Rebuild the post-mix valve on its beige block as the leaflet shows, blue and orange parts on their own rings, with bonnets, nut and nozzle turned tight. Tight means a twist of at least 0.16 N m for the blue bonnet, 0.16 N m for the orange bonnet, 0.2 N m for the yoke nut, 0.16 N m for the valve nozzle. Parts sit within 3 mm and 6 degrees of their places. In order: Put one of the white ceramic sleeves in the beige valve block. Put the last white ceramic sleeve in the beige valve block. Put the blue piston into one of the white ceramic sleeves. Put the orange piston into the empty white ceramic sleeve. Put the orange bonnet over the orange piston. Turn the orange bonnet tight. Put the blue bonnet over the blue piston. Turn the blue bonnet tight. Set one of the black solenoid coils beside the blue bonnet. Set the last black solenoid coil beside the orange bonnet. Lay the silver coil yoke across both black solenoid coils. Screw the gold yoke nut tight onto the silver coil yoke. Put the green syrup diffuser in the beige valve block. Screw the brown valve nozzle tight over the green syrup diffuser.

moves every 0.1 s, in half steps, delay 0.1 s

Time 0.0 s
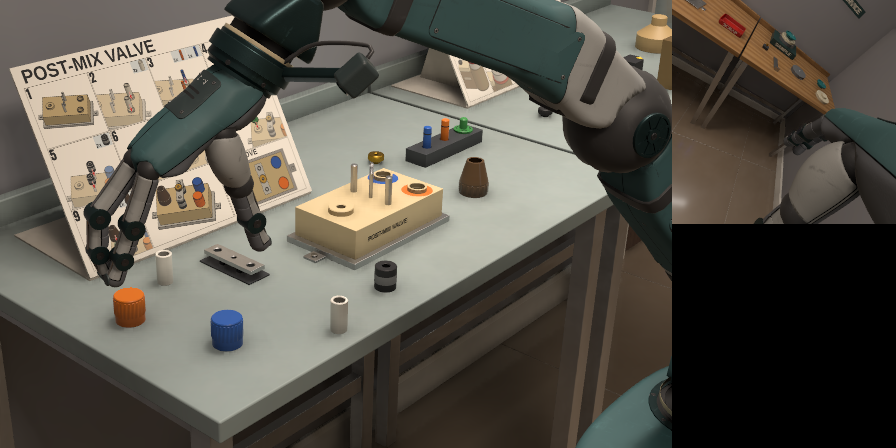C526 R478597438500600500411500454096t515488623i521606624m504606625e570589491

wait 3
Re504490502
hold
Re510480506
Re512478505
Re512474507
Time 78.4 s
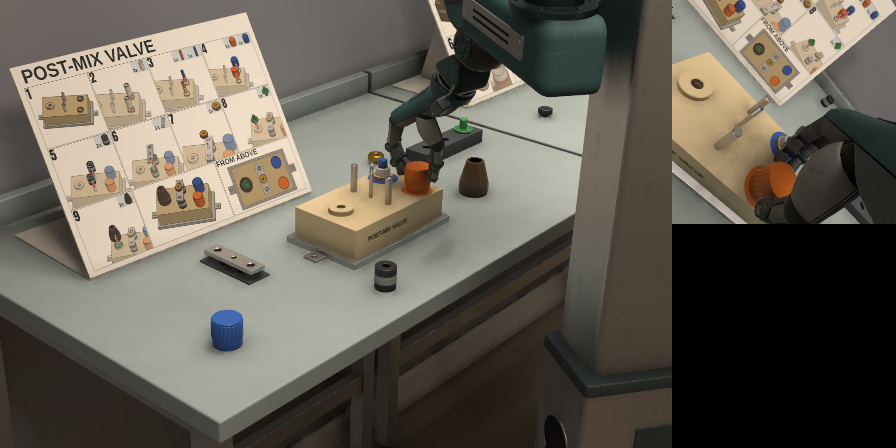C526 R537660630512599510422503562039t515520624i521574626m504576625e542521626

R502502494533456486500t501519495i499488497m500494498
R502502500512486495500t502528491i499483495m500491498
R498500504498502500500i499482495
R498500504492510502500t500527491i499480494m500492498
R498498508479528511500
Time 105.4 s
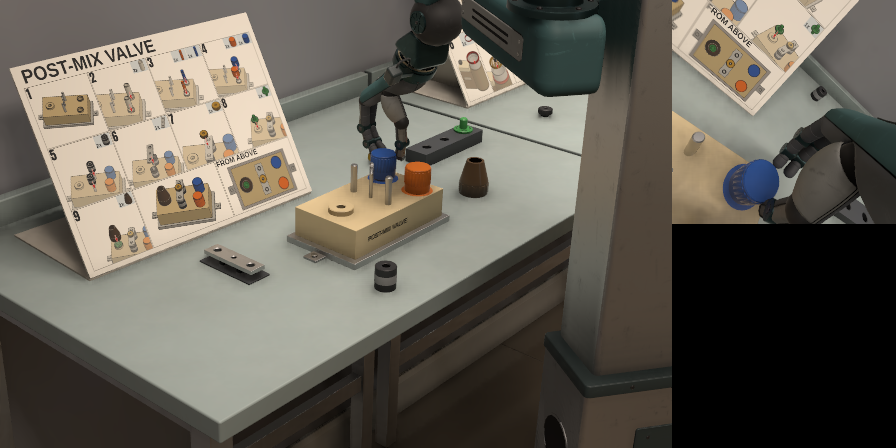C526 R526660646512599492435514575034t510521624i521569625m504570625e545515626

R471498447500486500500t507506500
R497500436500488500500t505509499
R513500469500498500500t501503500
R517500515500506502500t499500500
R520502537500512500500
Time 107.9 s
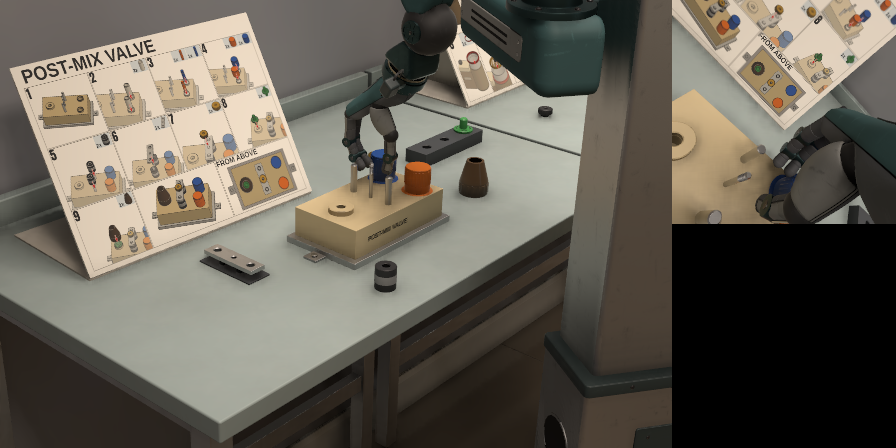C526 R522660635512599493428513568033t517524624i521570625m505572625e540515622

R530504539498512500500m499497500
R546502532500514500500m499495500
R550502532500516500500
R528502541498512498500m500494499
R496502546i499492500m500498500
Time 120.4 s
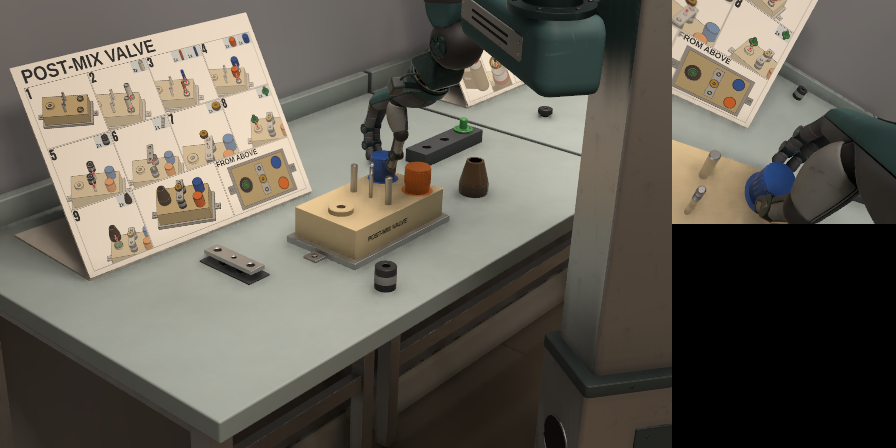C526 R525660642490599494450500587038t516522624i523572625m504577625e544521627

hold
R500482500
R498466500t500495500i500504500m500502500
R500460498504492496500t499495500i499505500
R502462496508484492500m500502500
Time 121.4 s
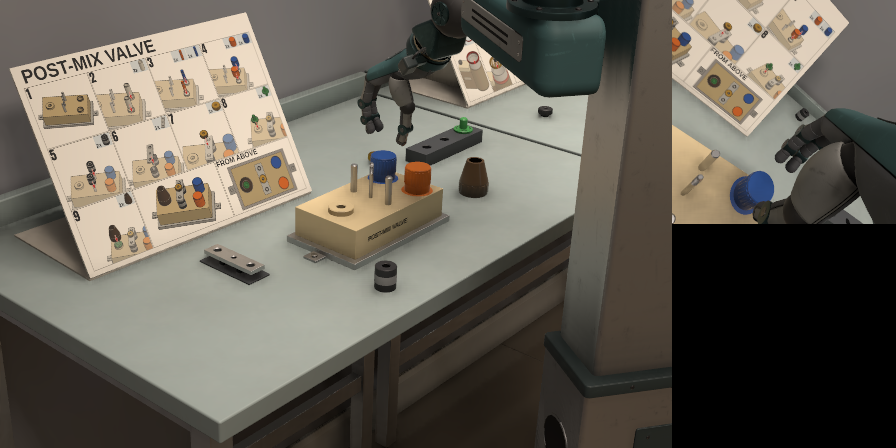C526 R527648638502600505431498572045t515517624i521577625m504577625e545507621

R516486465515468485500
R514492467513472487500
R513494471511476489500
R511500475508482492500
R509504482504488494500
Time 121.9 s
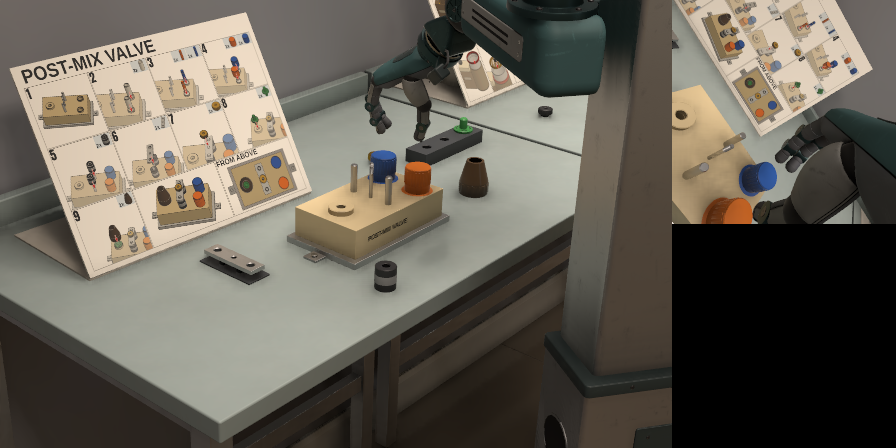C526 R531645631510598518416499554045t515517624i521577625m504577625e543505619

R506504490
R502502496
hold
hold
B500500501
B500500508
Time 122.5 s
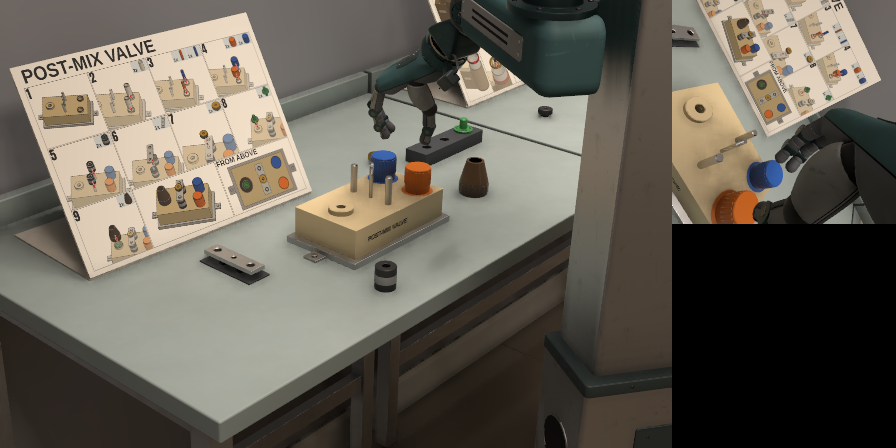C526 R532645629512597520413500549045t515517624i521577625m504577625e542506619

B499500522
B497500538
B495500551
R500498496 B495500561
B495500568
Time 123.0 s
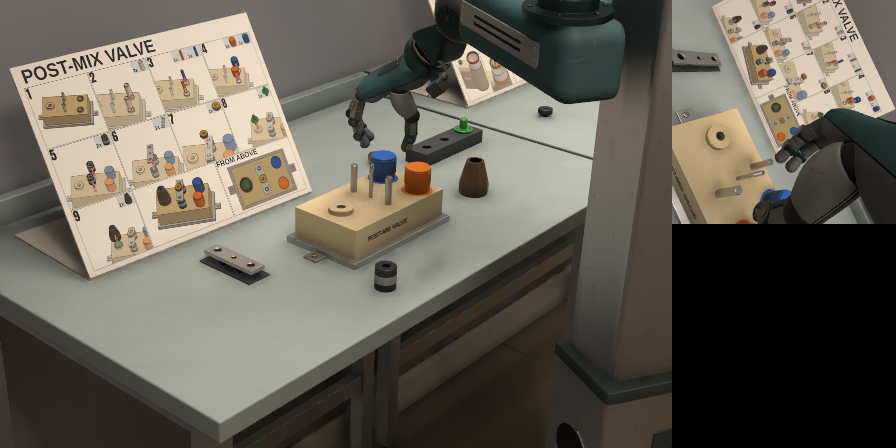C526 R523645619509597521408500538045t515517624i521577625m504577625e536506612

R500500500 B494500573
B494500575
B495500571
B495500565
B496500556
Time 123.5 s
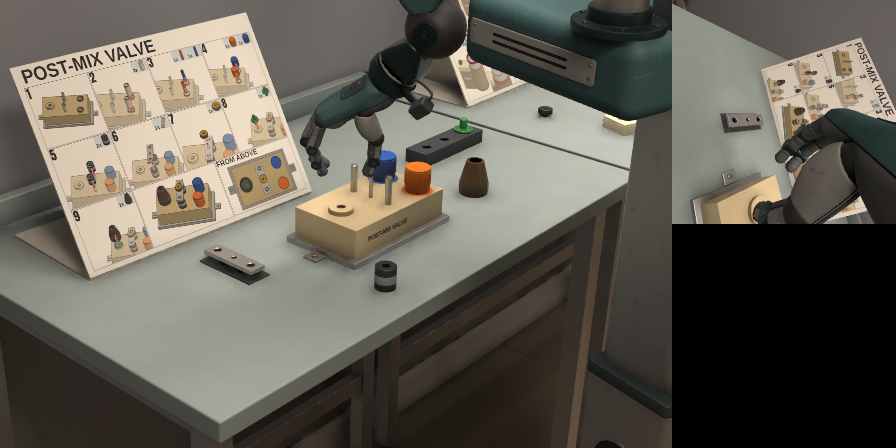C526 R509645594503597523401500513045t515517624i521577625m504577625e523506591

B497500543
B499500529
hold
R500500502
hold
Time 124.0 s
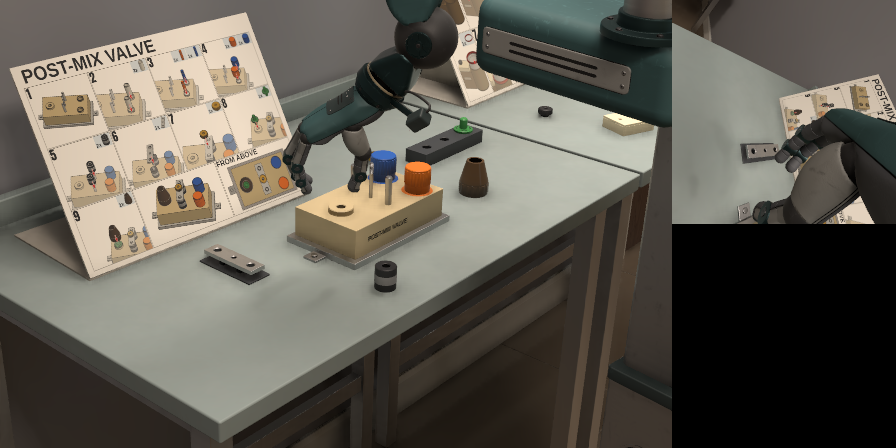C526 R505645583501597523400500502045t515517624i521577625m504577625e519506579

hold
R500500500
hold
hold
hold
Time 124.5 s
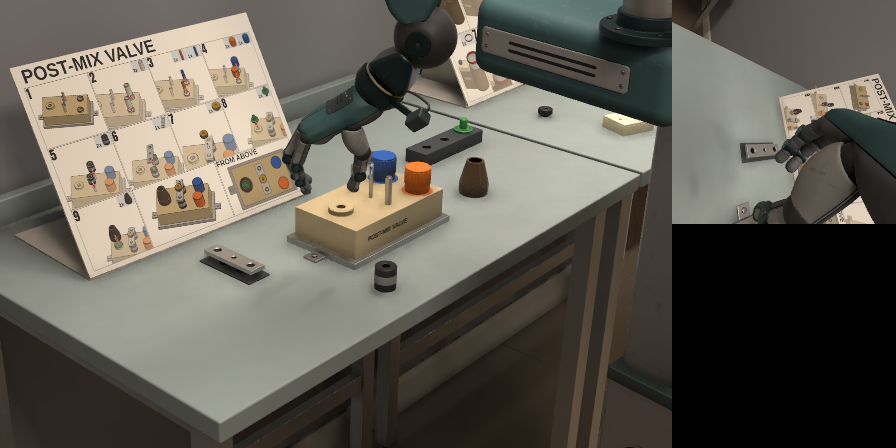C526 R505645583501597523400500502045t515517624i521577625m504577625e519506579

hold
R504502500498504502500
R508504502494510504500
R512506503490516506500
R516506503488522509500
R520508503485526511500
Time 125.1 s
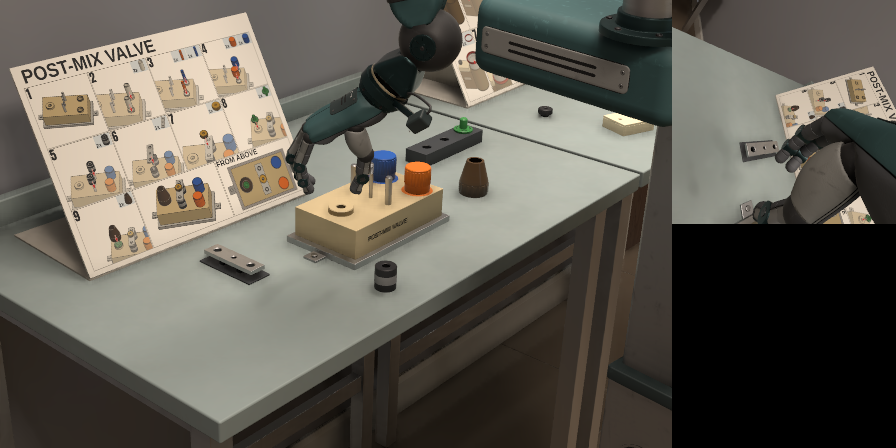C526 R506646583500598520400498509045t515517624i521577625m504577625e518508580

R524512505483530513500
R524514505481532515500
R522512507481532515500
R520512507483532515500
R518512509483532515500
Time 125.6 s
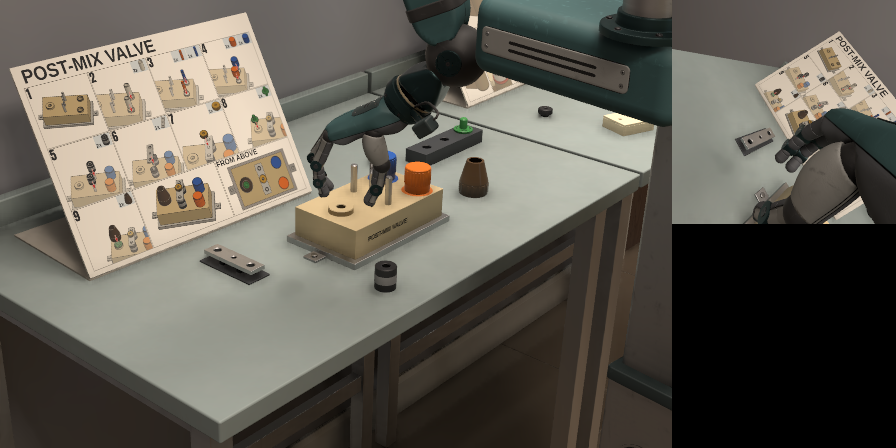C526 R511649584492599505407490535045t515517624i521577625m504577625e517516585

R516514509481530515500
R514514509481530515500
R514514509481530517500
R518512509481530517500
R524512507481530517500
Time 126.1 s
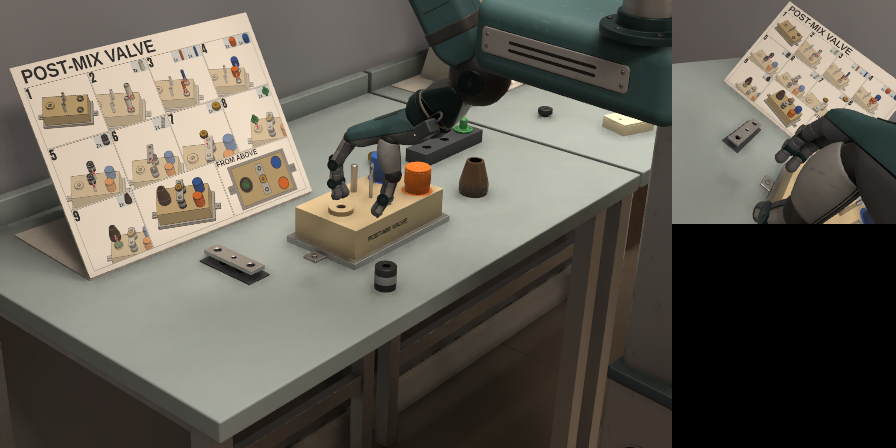C526 R515652585478597493422487561045t515517624i521577625m504577625e516526591

R532514504483530517500
R536516502483530517500
R536514500481530517500
R534514500481530519500
R530514503481530519500
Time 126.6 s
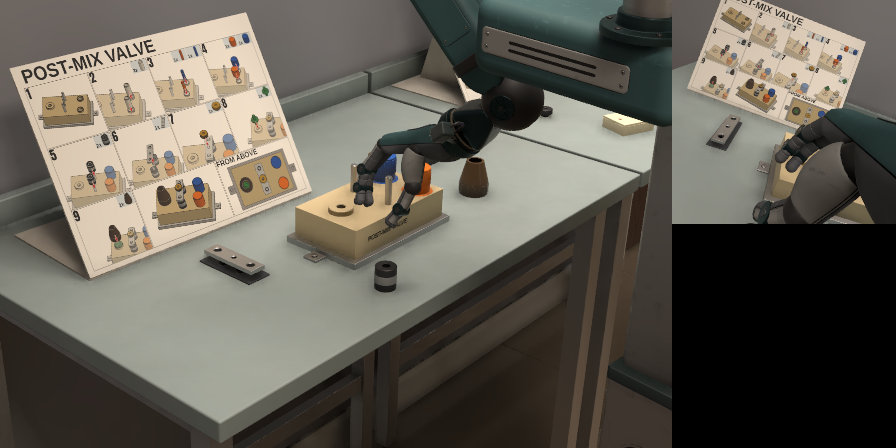C526 R522655586460591485444488582045t515517624i521577625m504577625e517540597

R524516505483528519500
R516516509483528519500
R511518511481528521500
R509518512481526521500
R520520503487520515500
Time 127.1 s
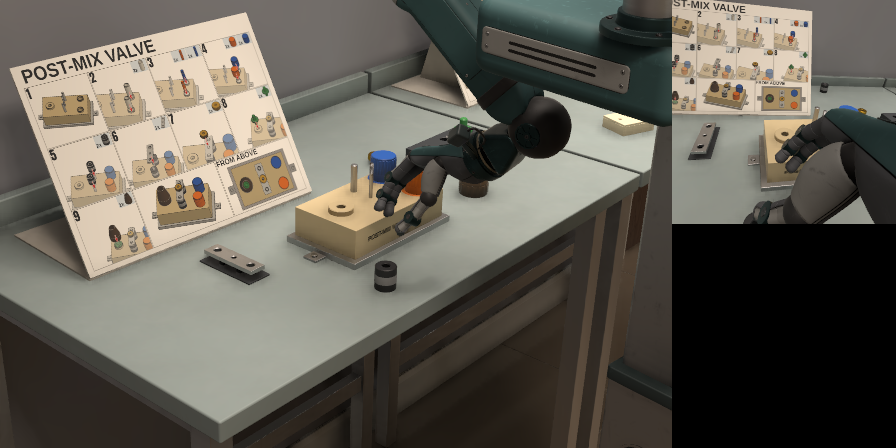C526 R526659587441579484468496595045t515517624i521577625m504577625e520555602

R534522492492512506500
R539516484498506502500
R537508482500504502500
R523502489
hold
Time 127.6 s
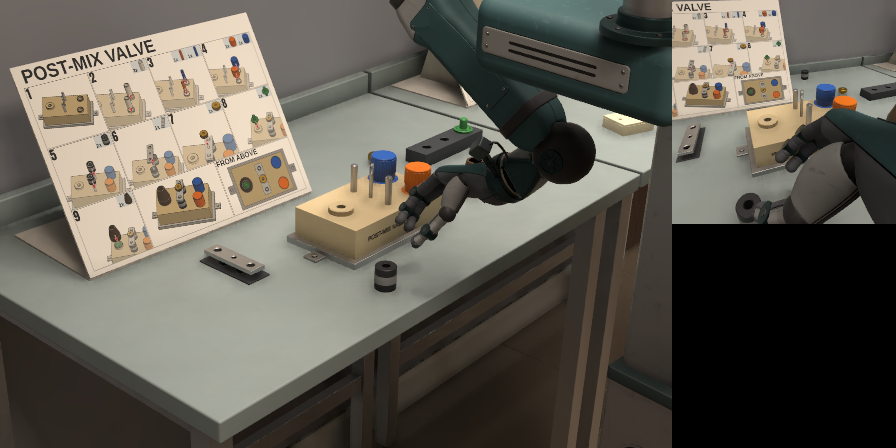C526 R534663585433573486479500598045t515517624i521577625m504577625e524568603

hold
hold
R482506495500492498500t500503500i500499500
R463514490500486498500t500507499i500496499m500499500
R453522486500484500500t500502500i500498500m500500501
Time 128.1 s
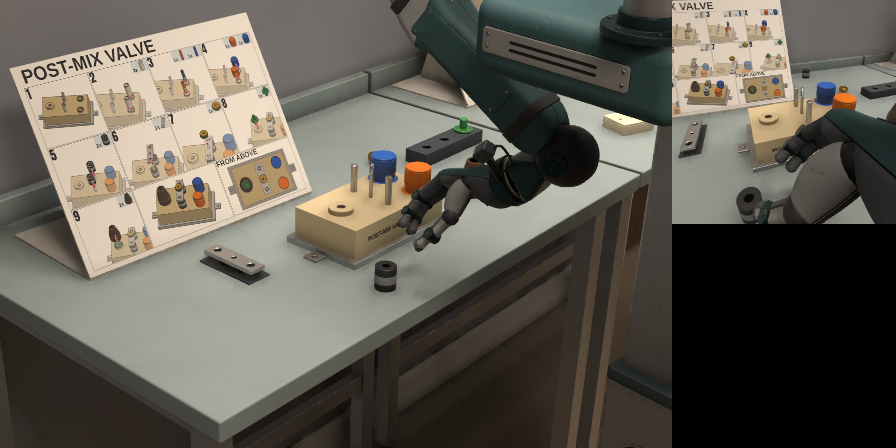C526 R532664584434574484476500597044t515518624i521577625m504577625e523567603

R455530484500486500500t500506499i500496500m500498500
R469536489500490500500t500501500m500495500
R484540495500494500500t500503500i500496500
R494534498t500502501i500496500m500495500
R498524498i500496500m500495500
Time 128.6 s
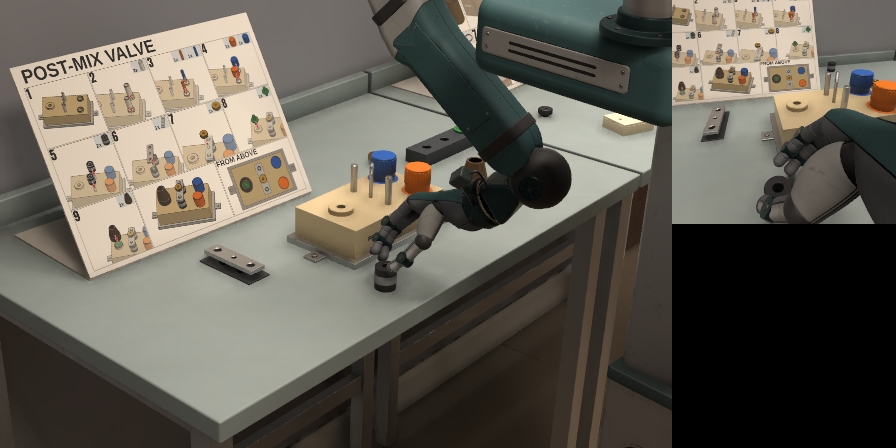C526 R524672581436573478467500594033t515523624i521571625m504572625e519569595

R502514498t500503500i500496500m500495500
R500506500t500504500i500496500m500495500
Rt500504500i500496500m500495500
Rt499499500i500496500m500501500
Rt500503499i500499500m500499500
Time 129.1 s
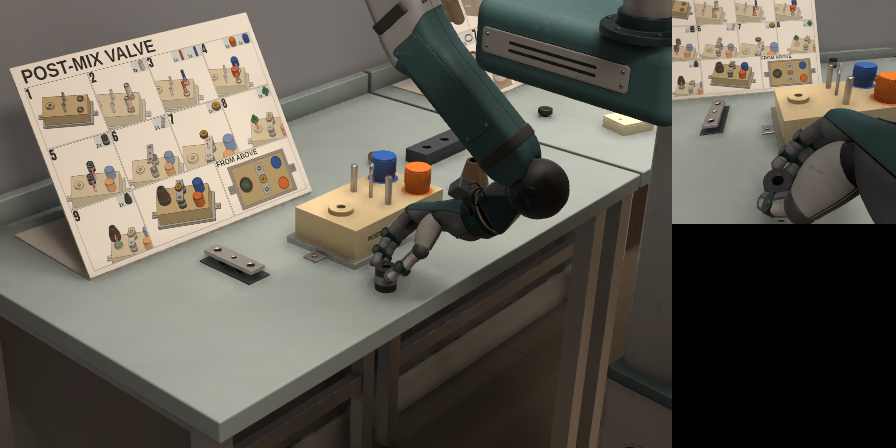C526 R524675581436573478467500594025t516526625i521566625m504567626e519571594

Rt500509498i500497499m500498499
R500498500t501511498i499496499m500496499
R498486502
R494472504t500509498i500495499m500496499
R495452512500502500500i500494498
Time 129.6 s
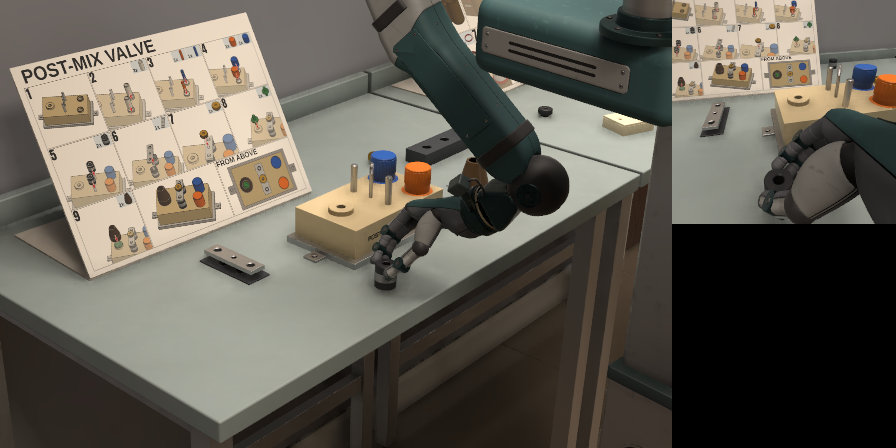C526 R524673581436573478467500594024t516528624i521566625m504567626e519570594

R497436522500506500500
R496426540500512500500t500510497i500494498m500495498
R491424559500518500500t501512497i500493498
R486434575500522500500t501513497m500494498
R482444587500522500500
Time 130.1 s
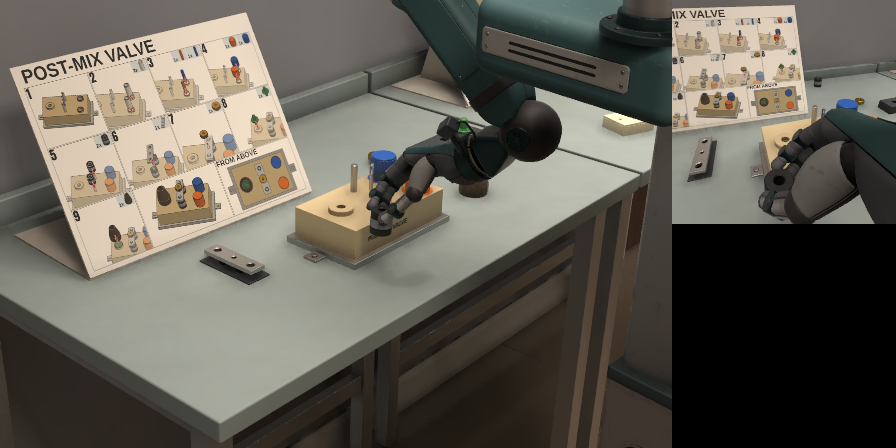C526 R522656591434574484477500597023t515528624i521565625m504567625e520553602

R480452591500522500500i499493498
R481456593500520500500
R481462595500518500500
R483470597500518500500
R484486589502514500500
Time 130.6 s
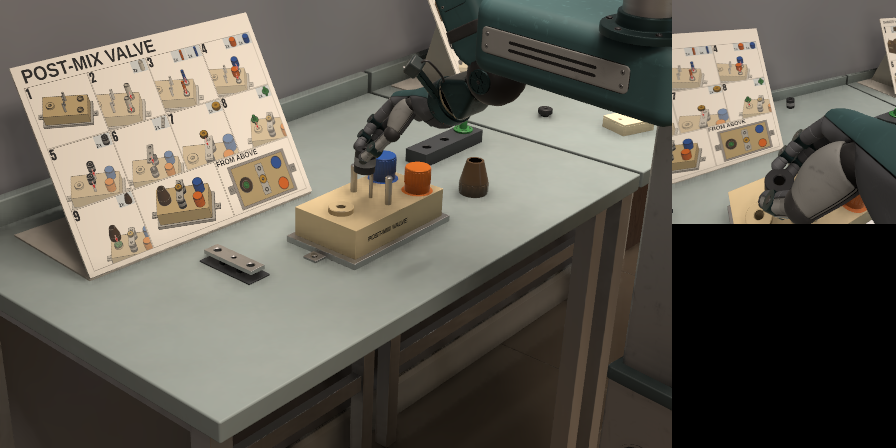C526 R517645615433574496494501600023t516528624i521565625m504566625e530529613

R488502577502512500500
R492518550500508500500
R495524528
R500520510
hold
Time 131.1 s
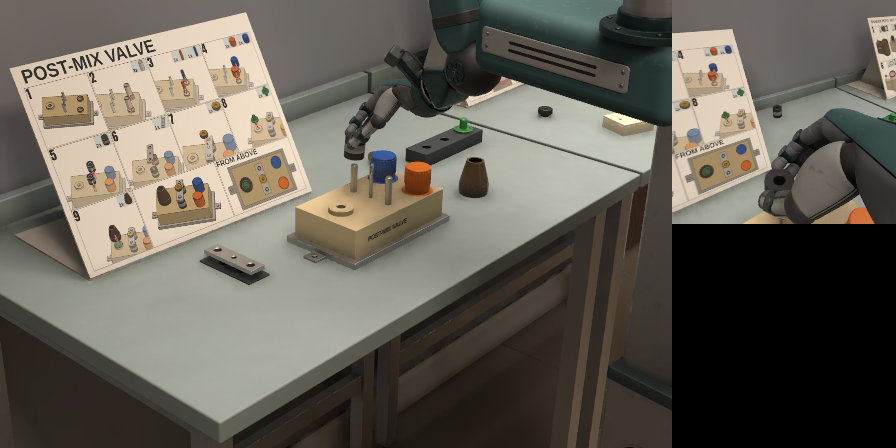C526 R514648629432574501502501600023t516528624i521565625m504566625e536525618

hold
hold
R500506502
R500512502
R500516502500500500500
R500516502
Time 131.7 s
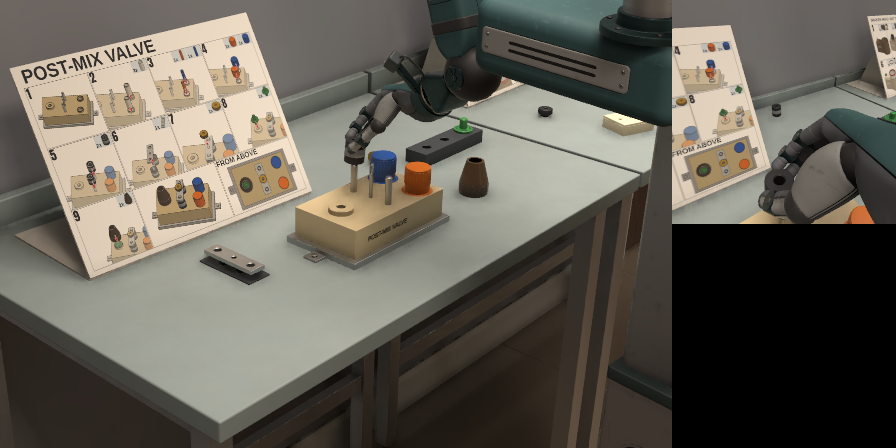C526 R514649630432574501502500600023t516528624i521565625m504566625e536528618

R500520502
R502524500
R500528500
R500530500
R500528500
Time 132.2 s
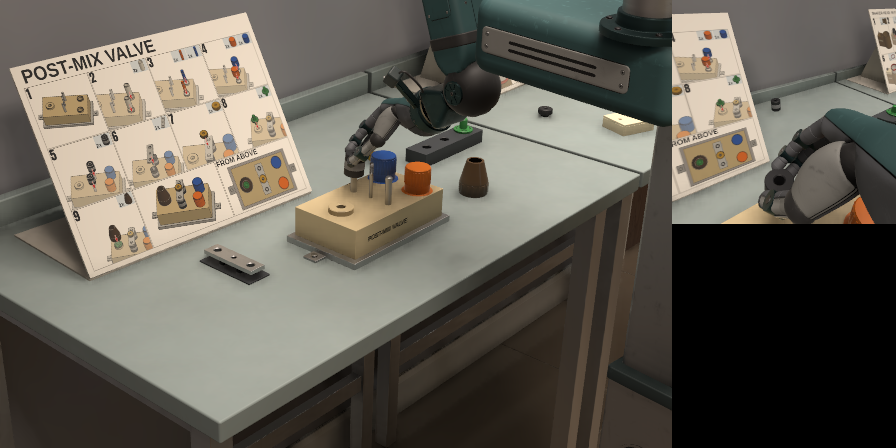C526 R514655630432574501502500600023t516528624i521565625m504566625e535534619

R502526500
R502520500
R500512500
hold
Rt499513496
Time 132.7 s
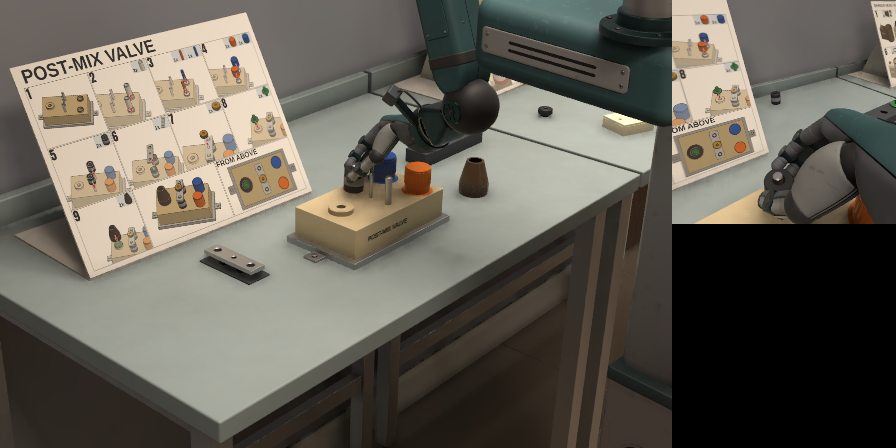C526 R514661630432574502502499600023t516528624i521565625m504566625e535540620

hold
R500504498
Rt499510498i500495499m500497499
Rt500504500i500498500m500499500
R500502498t500499500i500501500m500501500
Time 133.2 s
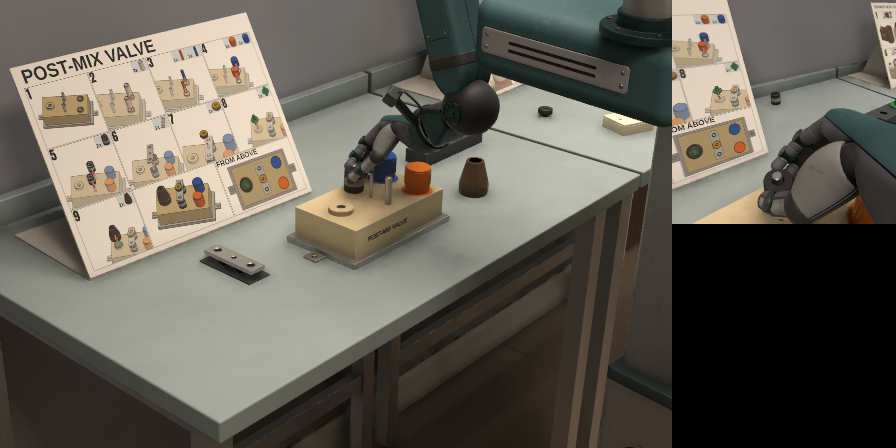C526 R514661630433574502502499600023t516527624i521564625m504565625e535540620

Rt500497500i500503500m500504500
Rt500497500i500504500m499505500
Rm499505500
Rm499505500
Rm499505501
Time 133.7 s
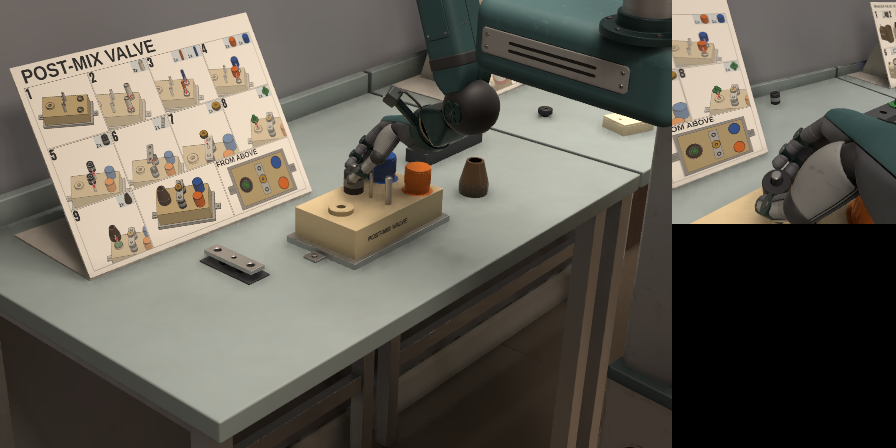C526 R514661630433574502502499600030t516523625i521569625m505567625e535540620

Rm499506501
Rm499507501
hold
Rm498507501
Rm498507501
Rm498508501
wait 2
R500486500m498508501
R500466502t500495499i500505500m498513500
R496444506t499493499i500508500m498513499
R493434514500502500500m501503500
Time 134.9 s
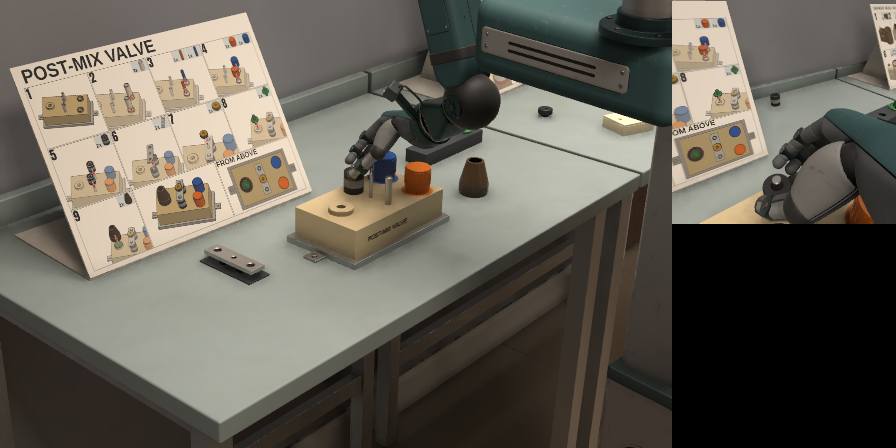C526 R514656630433574502502500600040t516520624i521572625m503579625e536533619

R484450549500506500500t499497500m501497500
R476474585500510500500m501495500
R471492606500510500500i500501500
R471498608500510500500
R471502608500510500500
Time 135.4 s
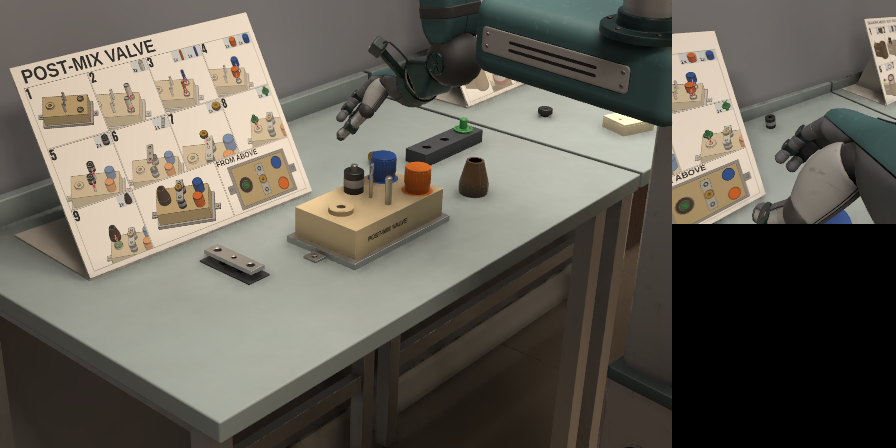C526 R510648645433574505508500600047t515516624i521577625m504578625e540523620

R473506609500510500500
R475510609500508500500
R475516609500508500500
R475520607502508500500
R477524607502506500500
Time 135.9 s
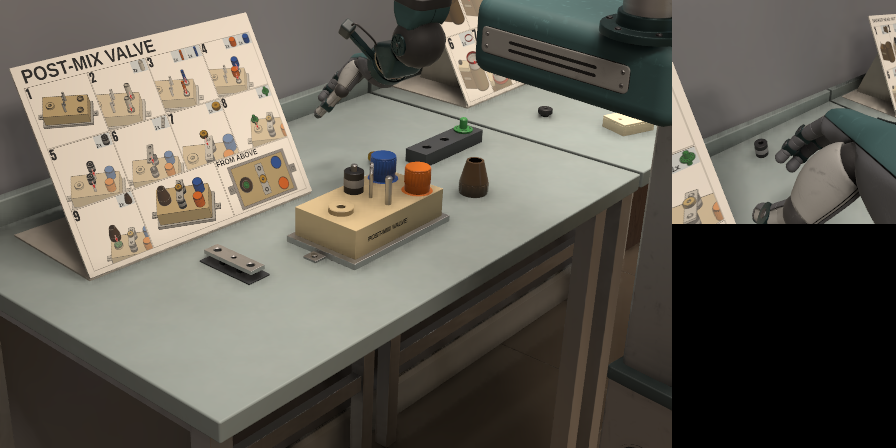C526 R502650673433573510515500599047t515516624i521577625m504578625e545527625

R477528607500506500500
R477532603500506500500
R481532593
R486530579502504500500
R493530554
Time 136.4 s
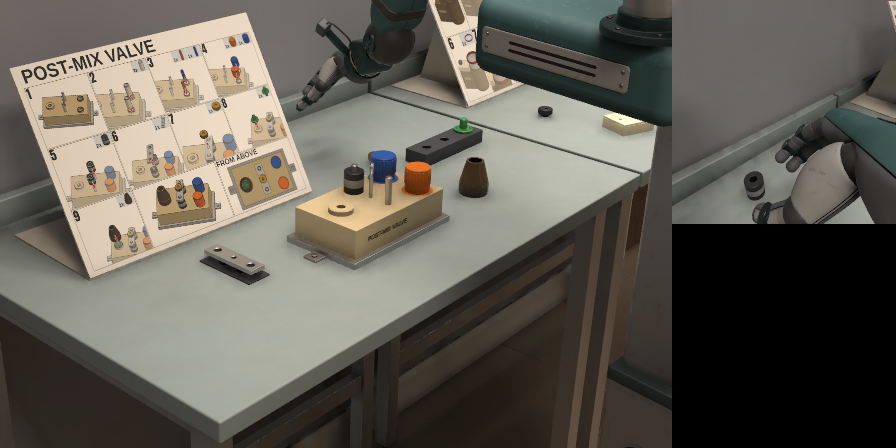C526 R494658702434574513520500598047t515516624i521577625m504578625e548546629

R498530532
R501522514
hold
R504500502
hold
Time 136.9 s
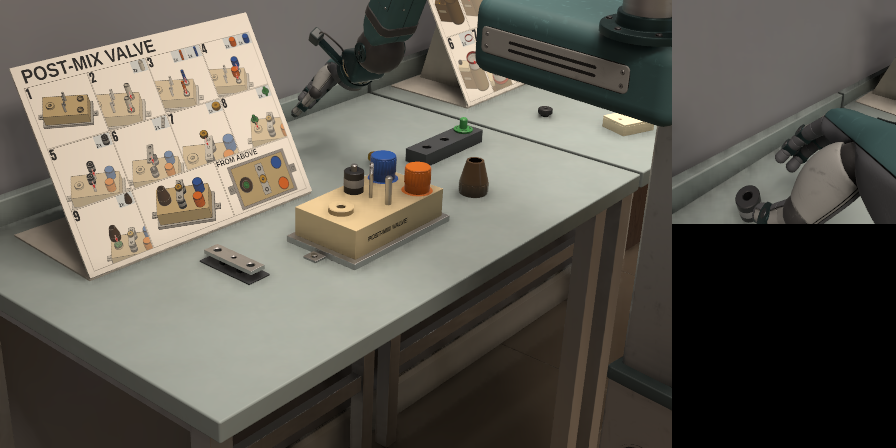C526 R493663708434573515521500598047t515516624i521577625m504578625e548553629

hold
hold
R480506503500498500500t500502500i500499500
R462514506500496500500t500506500i500496500m501498500
R452524508500494500500t500502500i500499500m501500500
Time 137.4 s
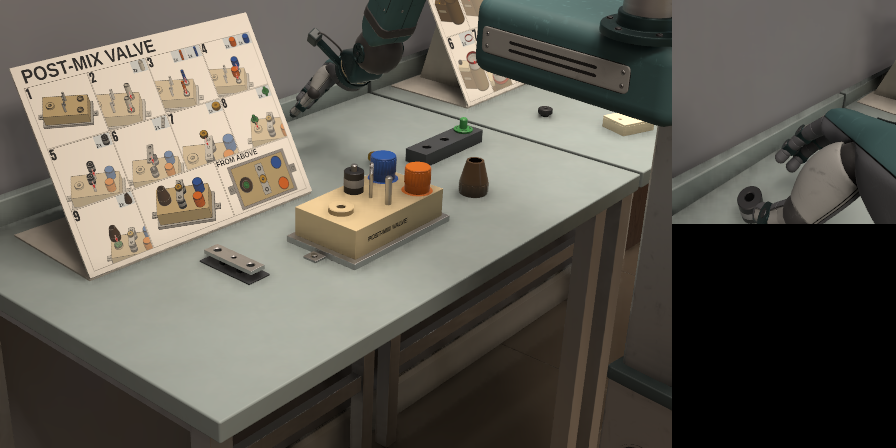C526 R490664708434573514520500598044t515518624i521576625m504578625e548557628

R454530508500494500500t500506500i500496500m500497500
R468536506t500503500i500496500m500495500
R484540503t500504500i500495500
R494534500t500504500i500495500m500495500
R498524500i500495500m500495500
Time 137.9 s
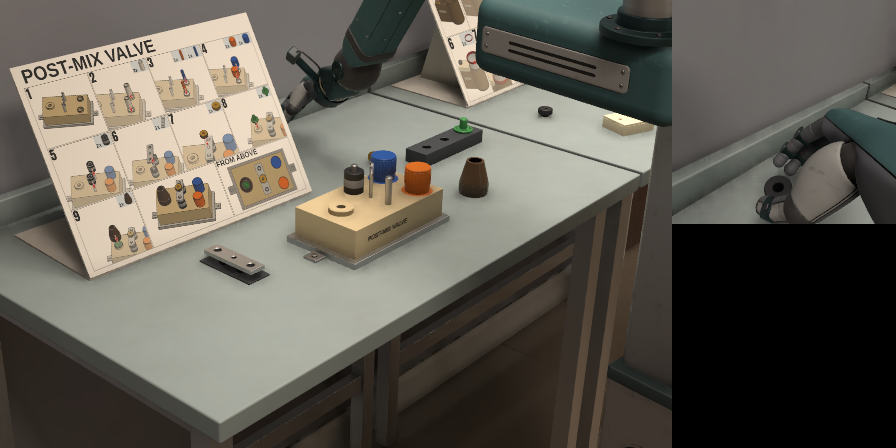C526 R483672709433574511517500599034t515523624i521570625m504572625e547570624

R500512500500500500500t500504500i500495500
R502506500t500504500i500495500m500495500
Rt500501500i499500500m500495500
Rt500502500i500498500m499500500
R500502500t500507498i500495498m500500499
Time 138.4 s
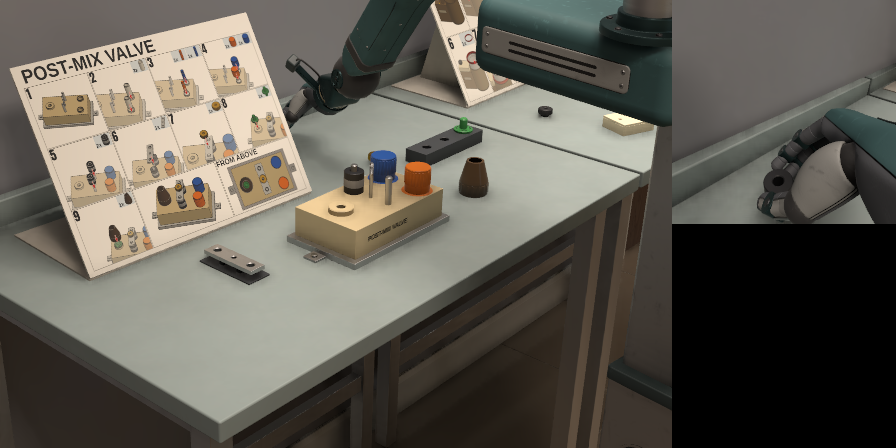C526 R483675709433574511517500599026t516525625i521566626m504567626e548575623

Rt500510497i500493498m500499499
hold
R500498500t500509498i500494499m500497500
R500484500t500509498m500497499
R502468496i499493498
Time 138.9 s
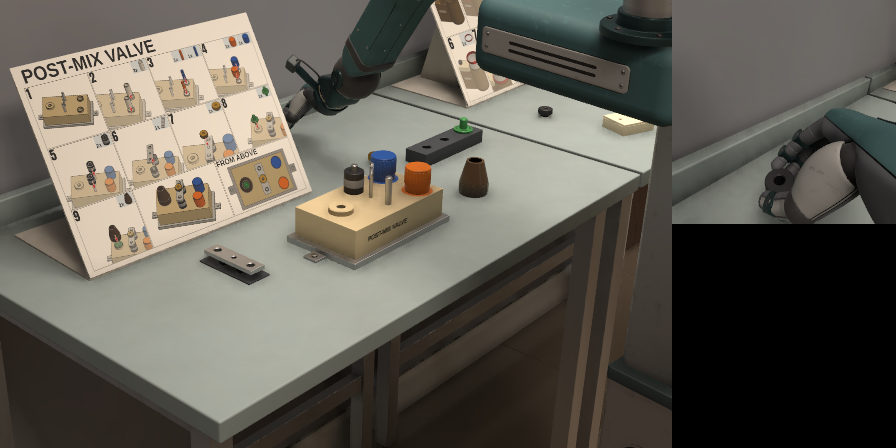C526 R483674709433574511517500599023t515528624i522565625m504567625e548574623

R509454482t501510498i499493498m500496499
R518450463t501511498
R529450439500498500500t501512497i500493498m501495498
R538456418m501495498
R542460408
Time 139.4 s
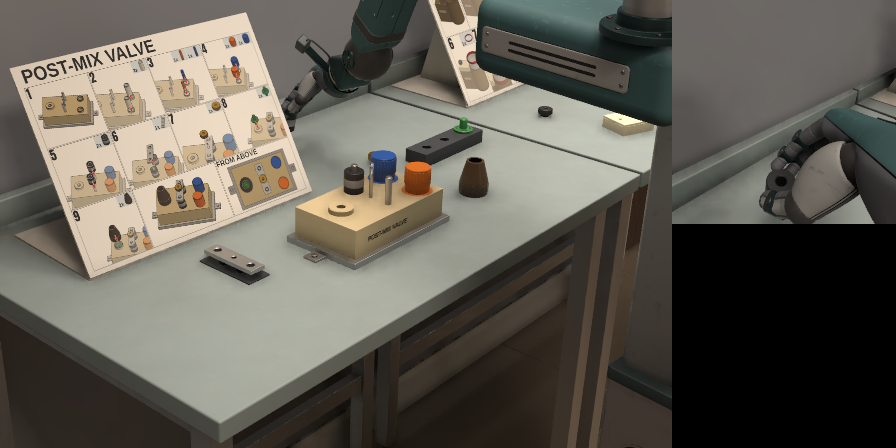C526 R488663700433573512517500599022t515528624i521564625m504567625e545554627

R541462406500498500500
R539466406500496500500
R541468404
R541470404498496500500
R541472404
